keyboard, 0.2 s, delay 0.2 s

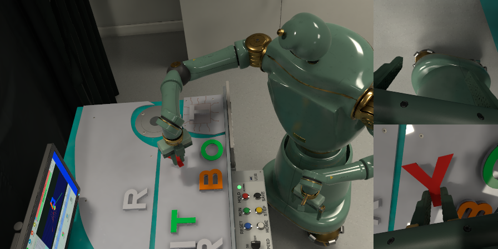R -171 1185 865, -1 100 0, 88 1 48, 18. L 307 1519 824, 0 100 0, -69 0 72, 110. Camera 2056, -9 75 65, 99 12 0

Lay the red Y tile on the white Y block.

R> a4 w17 e8 x18
